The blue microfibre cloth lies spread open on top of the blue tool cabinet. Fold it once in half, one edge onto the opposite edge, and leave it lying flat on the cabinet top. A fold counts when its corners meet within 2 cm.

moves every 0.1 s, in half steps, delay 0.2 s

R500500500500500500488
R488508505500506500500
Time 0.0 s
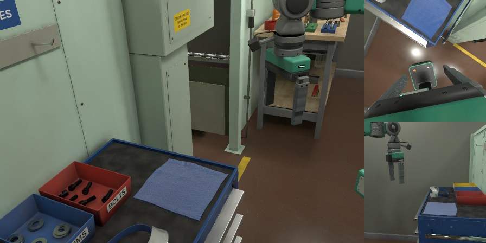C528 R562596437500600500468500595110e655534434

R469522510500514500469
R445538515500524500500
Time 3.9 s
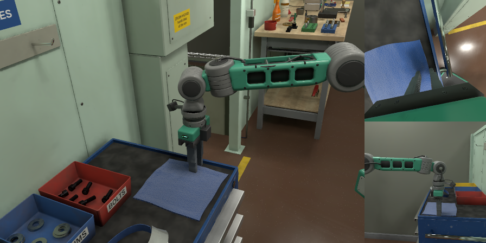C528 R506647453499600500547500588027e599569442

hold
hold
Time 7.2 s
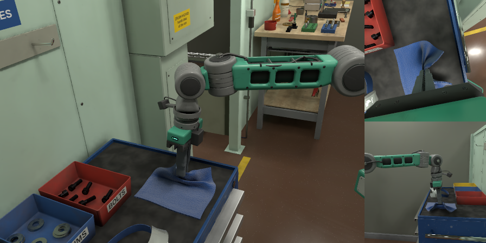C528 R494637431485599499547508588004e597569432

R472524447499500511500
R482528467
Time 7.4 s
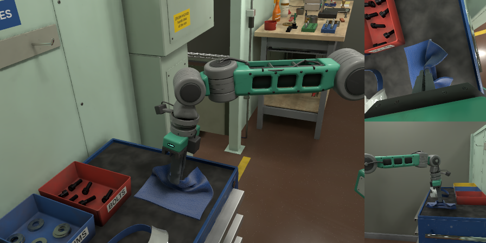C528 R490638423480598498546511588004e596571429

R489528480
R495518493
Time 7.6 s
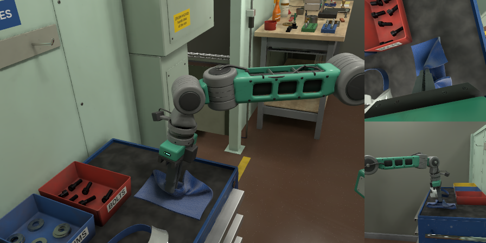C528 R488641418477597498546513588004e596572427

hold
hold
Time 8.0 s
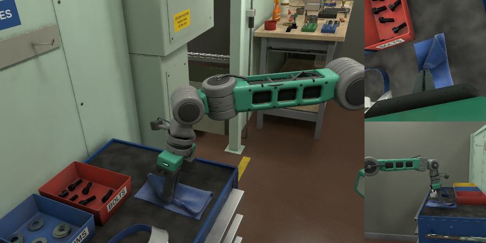C528 R487644417477597498546513588004e595573427

hold
R500500500500500500516
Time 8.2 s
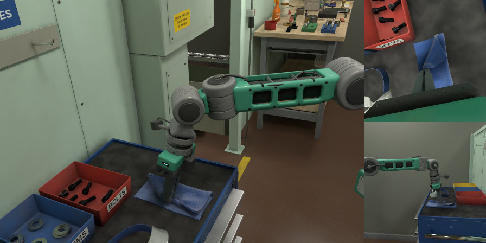C528 R487644417477597498546513588004e595573427

hold
hold
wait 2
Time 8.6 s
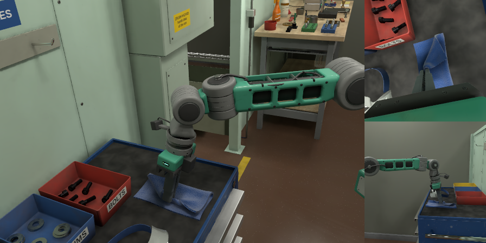C528 R487644417477597498546513588005e595573427

hold
R498500499500500500510
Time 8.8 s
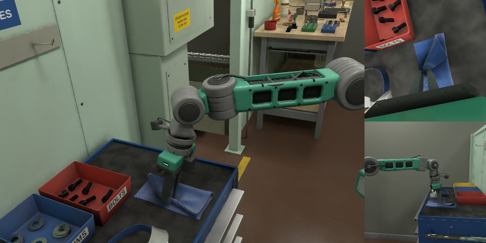C528 R487644417477597498546513588020e595573427

R495498493
R492496486500500500506
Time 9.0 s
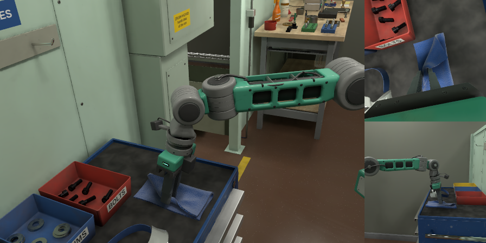C528 R487644417477597498546513588029e595574427

R490494478
R488488477500500500516
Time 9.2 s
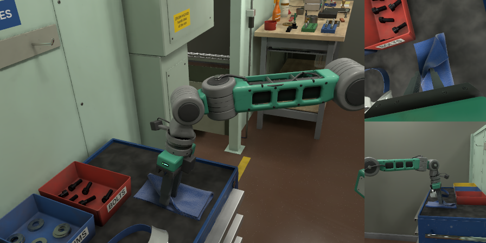C528 R486643416477597498546513588034e594575426

R494466483
R503440495500500500517
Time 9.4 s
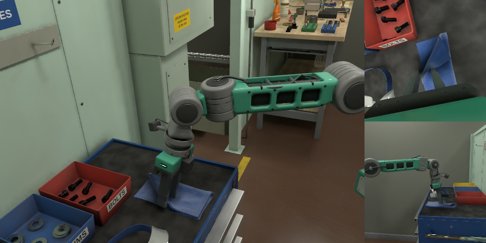C528 R485643413477597498546513588039e593577425

R521416507
R539408520
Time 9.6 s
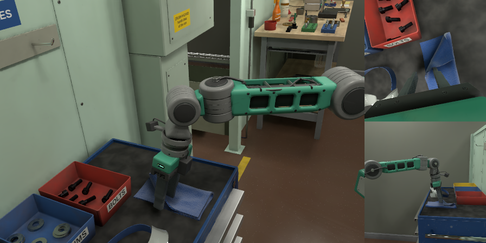C528 R485639412477597498546513588055e593577425

R545414526
R542424526
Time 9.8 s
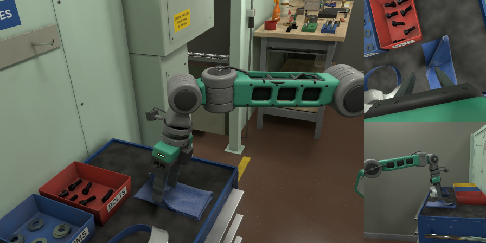C528 R487630413476597498546513588060e597571426

R527456518
R512480507
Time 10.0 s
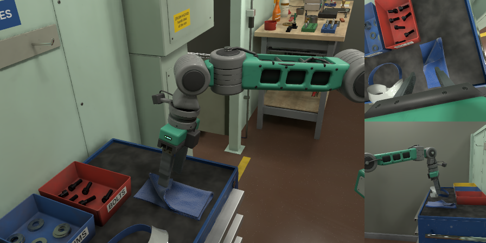C528 R493619417476597498546513588060e601564427

R502498501
hold
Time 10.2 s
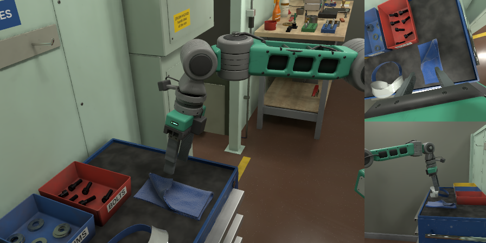C528 R494617418476597498546513588060e602562428

R500502500500500500460
R497512501499500506460
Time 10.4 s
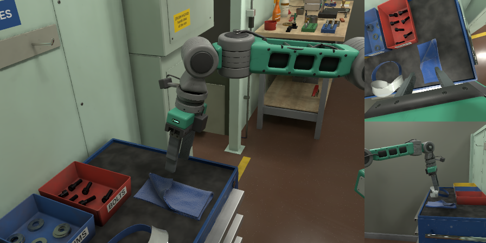C528 R494617417477597498546513588060e602562428

R494530503498502515460
R492548507501502523460
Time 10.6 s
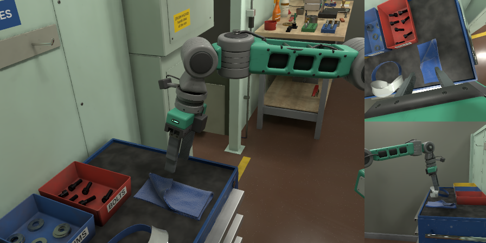C528 R494617417476597498546513588060e603561428

R492560507501500531460
R489568507499500534461
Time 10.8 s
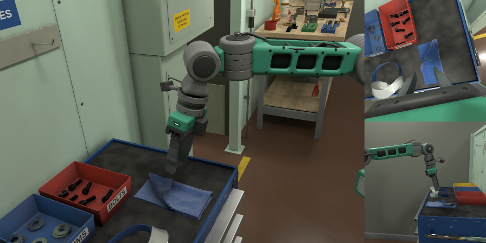C528 R493622418468595498545518588039e608557428

R491566508499500534500
R492560507501500523500
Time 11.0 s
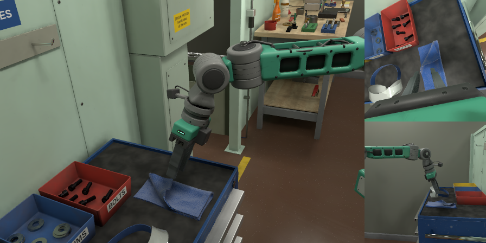C528 R492627418460592498543521588025e613554429

R496550502500500512500
R496544502
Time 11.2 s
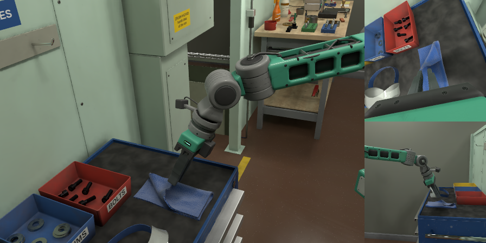C528 R491634420450587497541526587007e615552429

R496540502
R482528508
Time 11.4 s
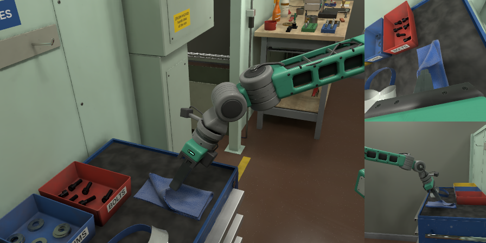C528 R491640420448585497540527587000e615553429

R463512513
R448500519
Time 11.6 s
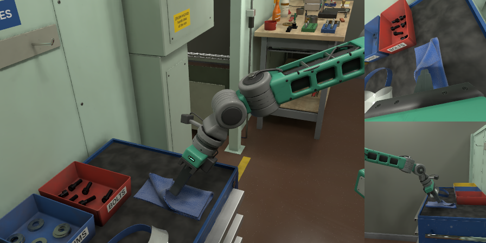C528 R490643420448585497540527587000e613555429

R448498519
R452496512
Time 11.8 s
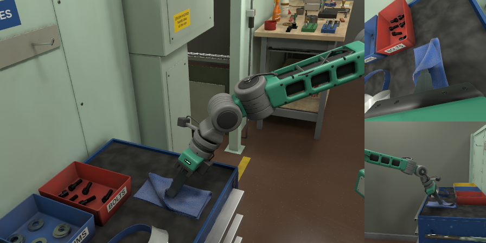C528 R484644422448585497540527587000e609558430

R453492506
R453490501
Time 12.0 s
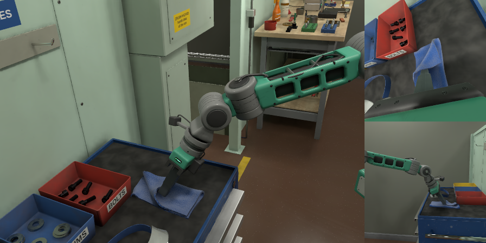C528 R480643423448585497540527587000e605562430

R456490500
R462462502
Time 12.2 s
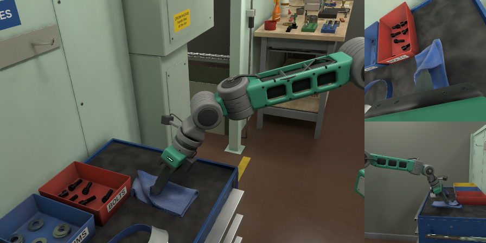C528 R476643424448585497540527587000e601566430

R471428502500500500540
R492414502499500502540
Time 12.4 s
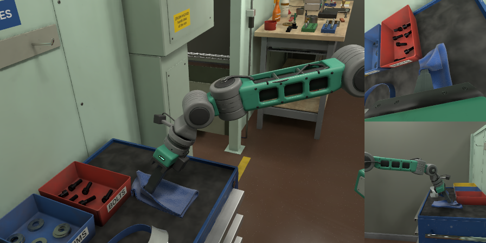C528 R471641424448585497540527587000e598570430

R513428501500500500540
R526436499500500500540
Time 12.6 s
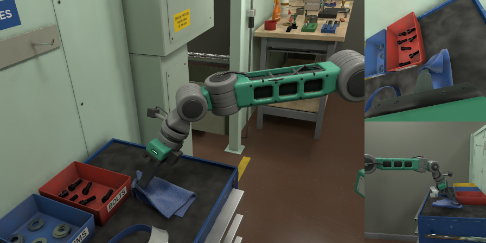C528 R469633424448585497540527587000e598570430

R529440498500500500540
R520460497500500500540
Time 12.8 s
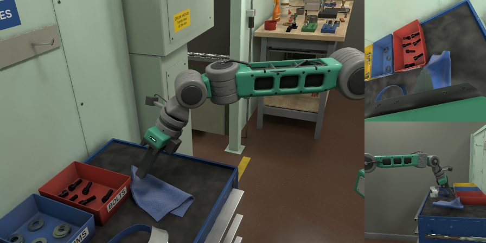C528 R471626424448585497540527587000e600566430

R509482500500500500540
R500500500501500498537
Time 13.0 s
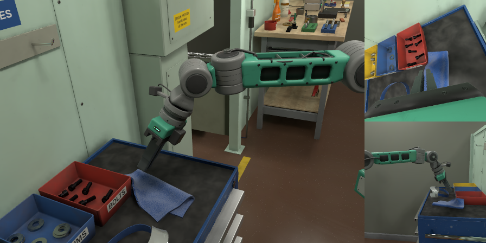C528 R474620424447585497540528587018e603563430

hold
R500500500500500500500
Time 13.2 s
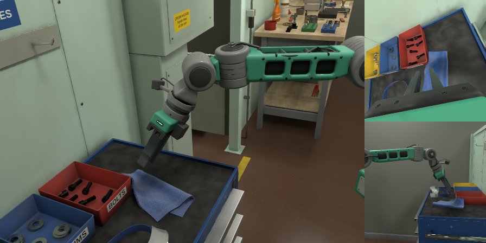C528 R474619424448585497540528587036e603563430

hold
hold
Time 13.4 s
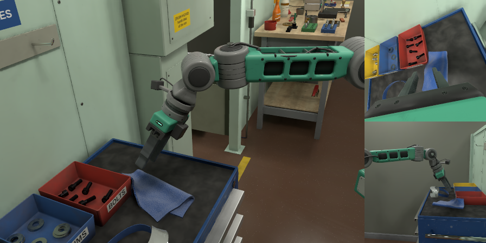C528 R474619424448585497540527588059e602563430

hold
R503536495511504493466
